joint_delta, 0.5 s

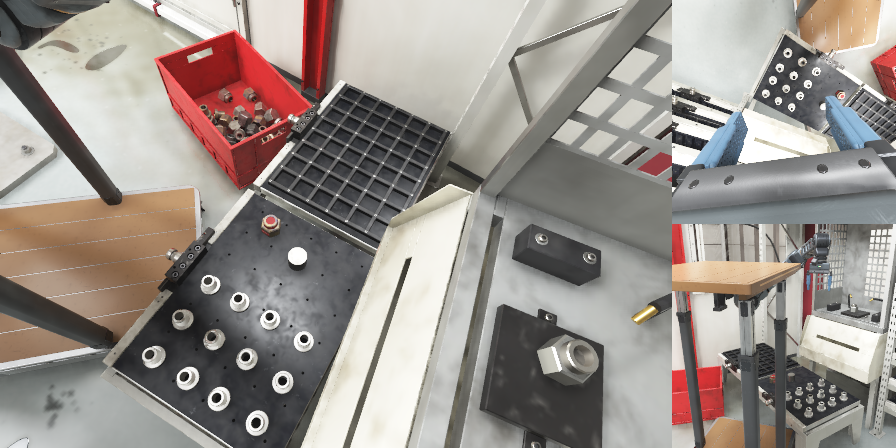R joints 34 118 62 109 54 104 26, 283 -401 1106, 0 0 -100, 0 100 0, 94. Torso joints 138. Camera 600 -593 1342, 20 45 -87, 97 -21 11

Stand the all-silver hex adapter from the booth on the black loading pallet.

R464489499513521484484500
